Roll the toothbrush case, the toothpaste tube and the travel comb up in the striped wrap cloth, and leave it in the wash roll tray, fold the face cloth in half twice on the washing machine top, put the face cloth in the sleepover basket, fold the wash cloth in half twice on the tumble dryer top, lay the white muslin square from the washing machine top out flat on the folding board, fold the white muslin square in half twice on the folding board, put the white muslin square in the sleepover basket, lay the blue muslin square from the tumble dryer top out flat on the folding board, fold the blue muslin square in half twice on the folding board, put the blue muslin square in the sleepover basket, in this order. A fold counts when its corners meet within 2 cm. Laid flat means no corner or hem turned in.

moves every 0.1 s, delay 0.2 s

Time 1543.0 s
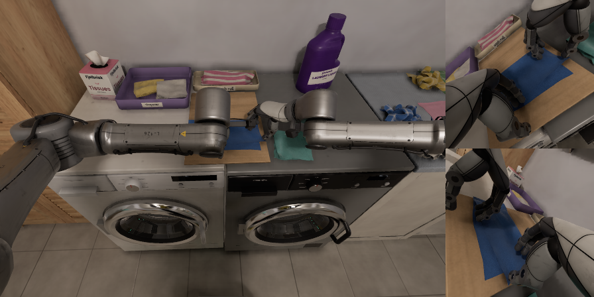C549 R530626379484598516430478568039t514523634i525579635m507579635r489579631e626562304 L499626360500599485500485401039t514477634i525422636m507422635r489421631e411580323 E500549

L499499499
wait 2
R499502498 L499502499
R499504498 L499505499
R499506499 L499507499
R498505499 L499506499
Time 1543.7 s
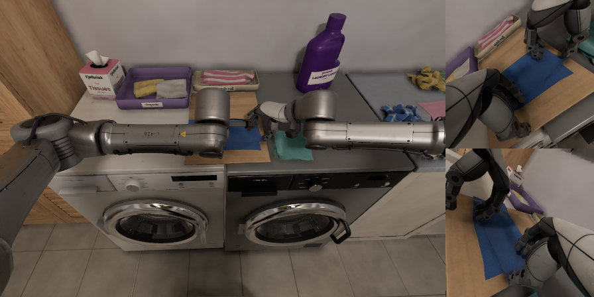C549 R530627379485598516430478568039t514523634i525579635m507579635r489579631e626562304 L498627360500599485500485401039t514477634i525422636m507422635r489421631e411580323 E500549

hold
R499500498 L499500498
hold
hold
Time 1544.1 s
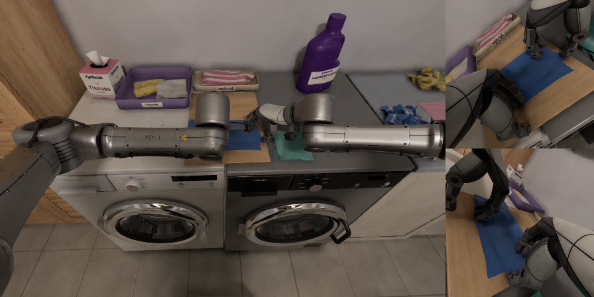C549 R530629379485598516430478568039t514523634i525579635m507579635r489579631e625564304 L498629360500599485500485401039t514477634i525422636m507422635r489421631e411582322 E500549

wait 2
R499500499 L499500499
R499501499 L499501499
R499502499 L499502499
R499502500 L500502499
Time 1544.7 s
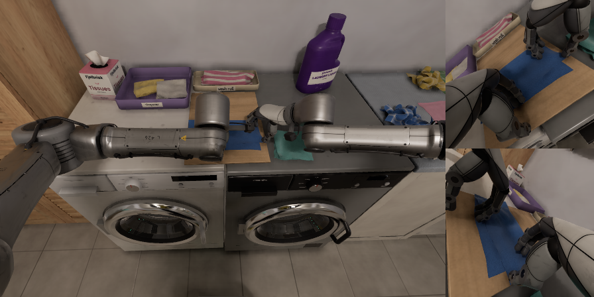C549 R530629379485598516430478568039t514523634i525579635m507579635r489579631e625565304 L498630360500599485500485401039t514477634i525422636m507422635r489421631e411582322 E500549

L500502499
Rt500499500 Li500499500
R499501499
L499501499
Lm500499500
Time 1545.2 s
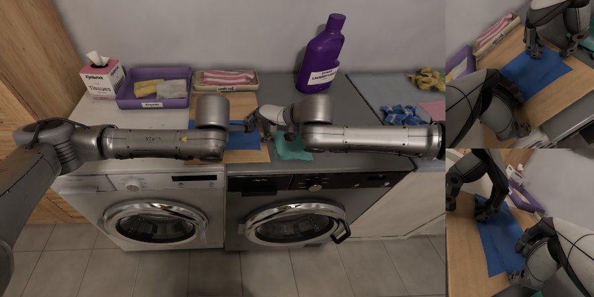C549 R530630379485598516430478568039t514523634i525579635m507579635r489579631e625565305 L498630361501599485500485401039t514477634i525422635m507422635r489421631e411583322 E500549

hold
Li500498500
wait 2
R499501498t500499500 Li500498501m499499500
R498500496
R498500495 Li501497501
R497501494t500498500
R497501494 Lm501500500
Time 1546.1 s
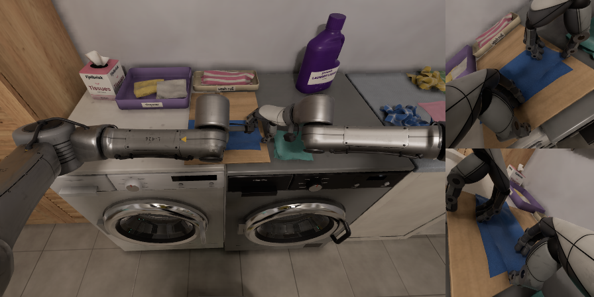C549 R529630378485598516430478568039t514523634i525579635m507579635r489579631e625565304 L498630361501599485500485401040t514477634i525422635m506421635r489421631e411583322 E500549

R497501494
R498501495
R498501494t500498501
R498501495 Li500496500
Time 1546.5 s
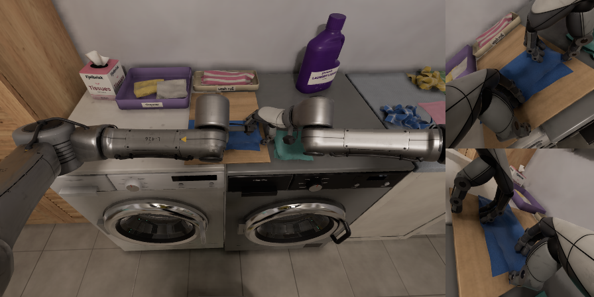C549 R529630376485598516430478568039t514523634i525579635m507579635r489579631e626566303 L498630361501599485500485401040t514477634i525422635m507421635r489421631e411583322 E500549

Rt499497501
hold
hold
R499495500499504500500 L499491499500503501500
R500490501497508499500t499495500r500501500 L499483499499506501500t500501500i500496501r500499500
